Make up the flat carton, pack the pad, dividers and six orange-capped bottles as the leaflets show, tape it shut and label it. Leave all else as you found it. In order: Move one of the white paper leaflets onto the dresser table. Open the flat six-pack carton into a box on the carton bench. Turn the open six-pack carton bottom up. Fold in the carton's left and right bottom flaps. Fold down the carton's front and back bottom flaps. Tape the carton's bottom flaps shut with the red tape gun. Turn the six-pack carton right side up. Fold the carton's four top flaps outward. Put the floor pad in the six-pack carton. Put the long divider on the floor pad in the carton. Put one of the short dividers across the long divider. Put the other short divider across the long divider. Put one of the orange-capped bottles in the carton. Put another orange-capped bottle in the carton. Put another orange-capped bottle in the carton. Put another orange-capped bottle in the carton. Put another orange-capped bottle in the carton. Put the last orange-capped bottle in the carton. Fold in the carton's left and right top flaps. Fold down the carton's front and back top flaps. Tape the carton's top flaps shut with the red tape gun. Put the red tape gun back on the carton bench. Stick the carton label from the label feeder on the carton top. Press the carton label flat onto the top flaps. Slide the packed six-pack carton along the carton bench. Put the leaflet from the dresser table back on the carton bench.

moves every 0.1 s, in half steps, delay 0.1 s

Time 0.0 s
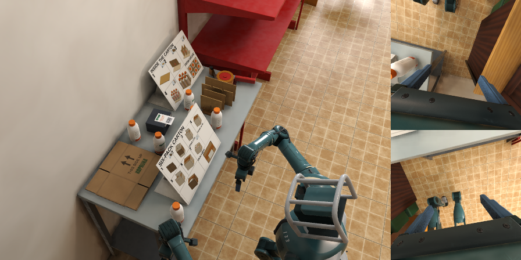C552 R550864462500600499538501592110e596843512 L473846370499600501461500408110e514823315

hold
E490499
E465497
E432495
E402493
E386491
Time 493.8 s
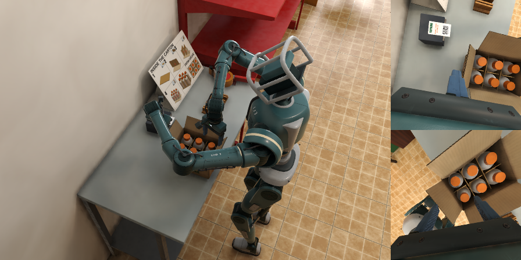C552 R517833501497600492423502564083e535764577 L457837521513594530591501458000e485790438

R524502511495466504500 L506522504
R523506512495468504504 L504524500
R518524512495474504500 L502522499
R512542508497482503500 L500522500
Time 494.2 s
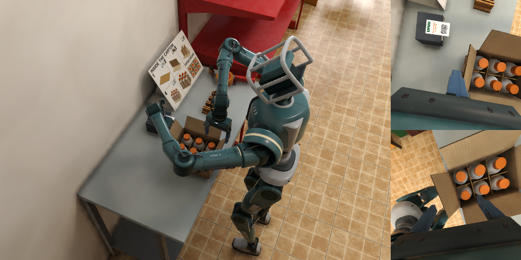C552 R521834503496599488412502547094e536766582 L458842522513594530591501458000e485792438

R506548504498490501500e492516501 L499520498
R503542501500496500500 L501516497
R502524499
L501502502
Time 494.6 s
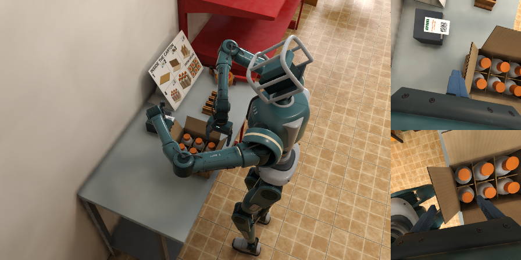C552 R523844504495599487409501541094e534770583 L458845522513594530591501458000e484793438

hold
hold
L507500497
L517500493
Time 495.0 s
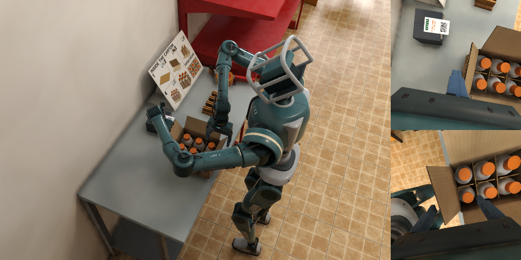C552 R523844504495599487409501541094e534770583 L459845522513594530591501458000e485793438

L520496491
L520490491
L521488489
L523488488
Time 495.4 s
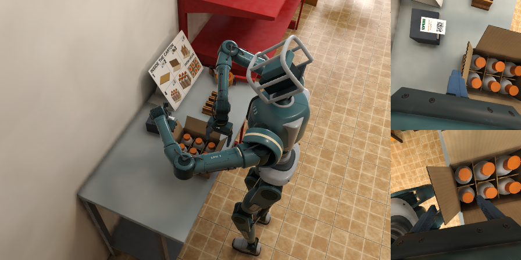C552 R523844504495599487409501541094e534770583 L463844520513594531591501458000e485792434

L525490487
L527492486
L528494488
L527496486
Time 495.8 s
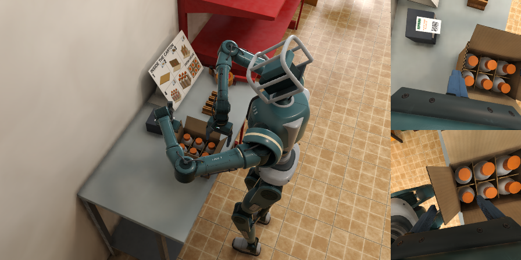C552 R523844504495599487409501541094e534770583 L469842517513594531591501458000e487792430

R500500500 L527498486
L527500486e507492482
L528504488
L528508488
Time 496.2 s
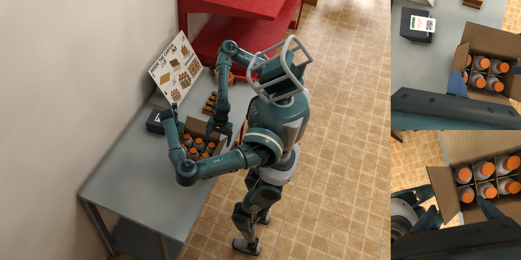C552 R523844504495599487409501541094e534770583 L474842515513594531591501458000e488791426

L528512488
L526516489
L524518490
L522520491
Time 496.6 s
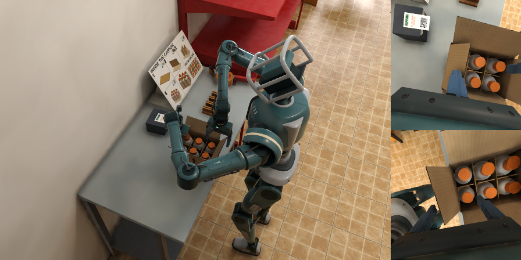C552 R523844504496599487409501541094e534770583 L479845513513594531591502458000e490792423

L518524492
L517528493
L512526493
L510524493
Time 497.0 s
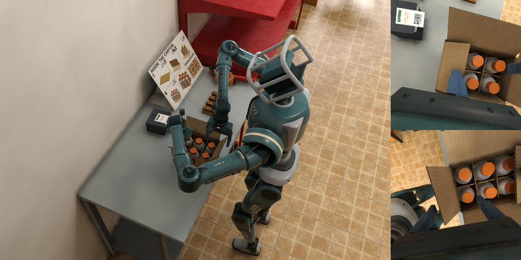C552 R523844504495599487409501541094e534770583 L482850511513594531591501458000e490794421

L507524495
L506522498
L504520498
L502516499
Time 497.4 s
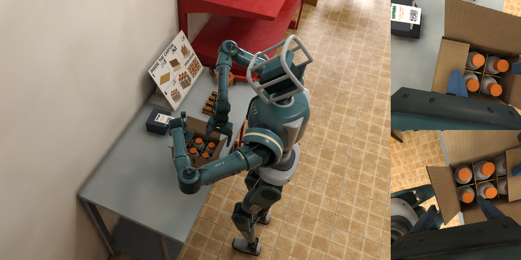C552 R523844504495599487409501541094e534770583 L482854511513594531591501458000e490795421

L502514499
L502512499
hold
hold
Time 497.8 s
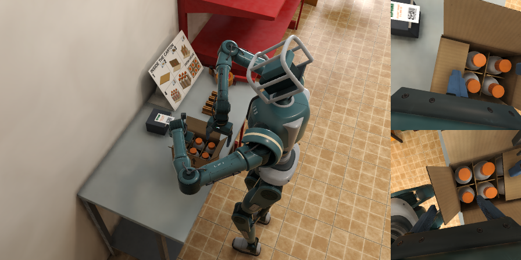C552 R523844504495599487409501541094e534770583 L482855511513594531591501458000e490796421

hold
L501490497501500497500
L500472496503500497514
L500452494506500498507
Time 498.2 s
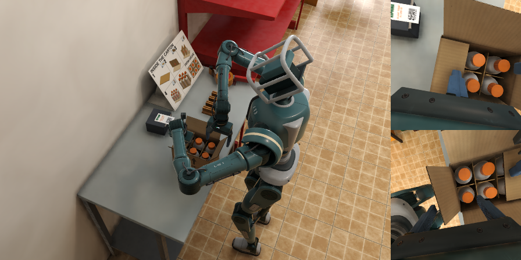C552 R523844504495599487409501541094e534770583 L483853511514594532591501458000e491796421

L498440490509500496513
L499436477517500493500
L502440464523500488518
L503452455529500486500
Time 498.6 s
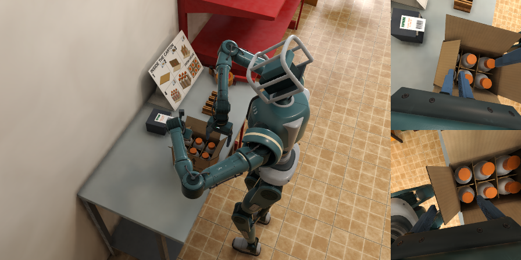C552 R523844504495599487409501541094e534770583 L483839506518589542591501459022e496794412

L503468451531500485511
L505480450531500485500
L505484450532500484510
L505490450532502484500
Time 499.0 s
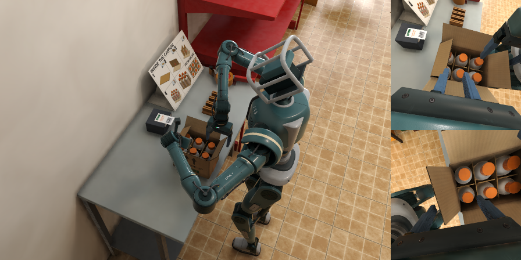C552 R523844504495599487409501541094e534770583 L484834496527574561591501459042e508797398

L507496449532502484508
L507502454531500487500
L507506456531500487508
L506510458531500485500
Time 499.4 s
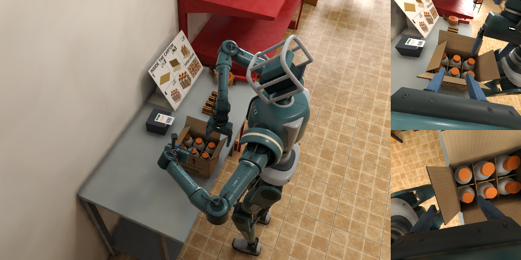C552 R523844504495599487409501541094e534770583 L485834486534555577591501459058e518798390

L507514460531500485507
L508520462531502485500
L509526466531502485500
L511538485526500489500
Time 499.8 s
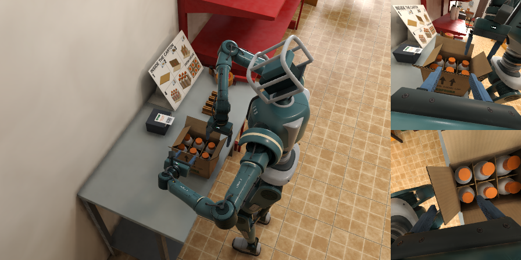C552 R523844504495599487409501541094e534770583 L487838478539532586591500458065e523799387

L514550507517500493500
L512548519509500496500
L510536518506500498505
L507520510
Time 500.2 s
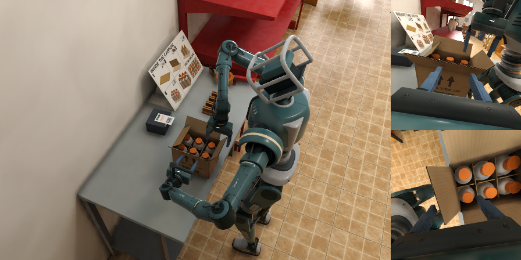C552 R523844504495599487409501541094e534770583 L489847480540522589591501459069e520802389

hold
L500500500500500500497
hold
hold
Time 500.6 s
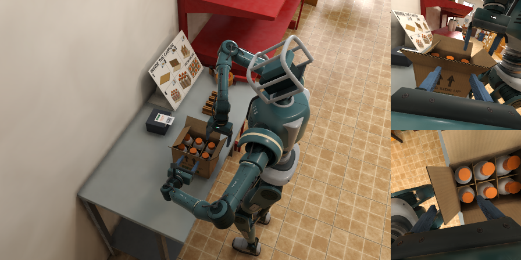C552 R523844504495599487409501541094e534770583 L490848480540522589591501459067e520802389

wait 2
R488502498501500502505
R475502498501500502510
R472498501502500504500
R474492506502500504506
